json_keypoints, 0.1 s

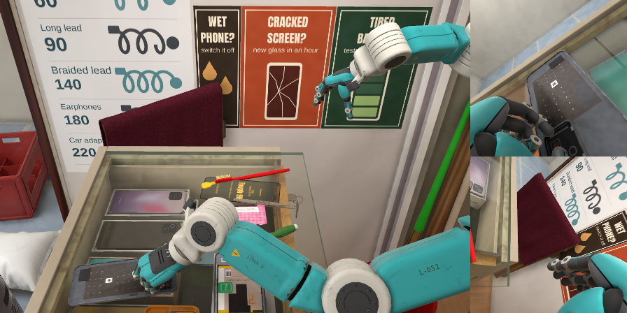R 409 15 1103, 0 0 -100, 100 0 0, 63, tips 10 -8 81, 14 69 82, 3 70 83, -8 70 80, -19 69 68. L 418 442 965, 23 -11 -97, -45 -89 0, 5, tips 11 -20 72, 11 -42 73, 4 -29 48, -7 -27 44, -15 -26 39. Camera 14 676 1519, 58 -58 -58, -71 -71 0
{"right": {"points": [409.3, 14.9, 1223.4, 367.4, 14.7, 1103.5, 450.8, 14.7, 1103.3], "thumb": [9.8, -7.6, 81.3], "index": [13.9, 69.4, 82.1], "middle": [2.6, 69.8, 82.7], "ring": [-8.3, 70.1, 80.3], "little": [-18.6, 68.6, 67.6]}, "left": {"points": [389.9, 455.6, 1081.4, 412.0, 431.0, 965.4, 423.3, 453.5, 965.5], "thumb": [11.1, -20.1, 72.3], "index": [11.4, -41.6, 73.0], "middle": [4.4, -28.7, 48.5], "ring": [-6.7, -26.5, 43.5], "little": [-14.5, -25.7, 39.2]}}

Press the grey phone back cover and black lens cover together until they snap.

{"right": {"points": [409.3, 15.2, 1223.4, 367.5, 15.0, 1103.4, 450.9, 15.1, 1103.3]}, "left": {"points": [388.0, 446.8, 1081.2, 411.1, 423.2, 965.1, 422.3, 445.6, 965.5], "thumb": [11.2, -19.9, 71.9], "index": [12.1, -41.7, 72.9], "middle": [4.4, -28.7, 48.6], "ring": [-6.7, -26.9, 43.1], "little": [-14.3, -26.2, 39.5]}}
